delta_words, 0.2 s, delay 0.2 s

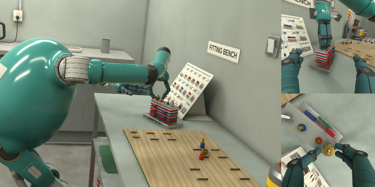R 145 457 1838, -1 100 0, -99 -1 17, 35, tips 0 -27 145, 12 25 147, -12 26 146. L 32 454 1877, 84 9 -53, -54 0 -84, 126, tips 0 75 145, 12 -74 147, -12 -74 147. Base. Camera 583, 3 24 97, 99 -11 0

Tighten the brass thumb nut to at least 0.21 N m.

R away 2 ccw 43 close 1t500501500i500501500m500500500 L right 0 B500500500
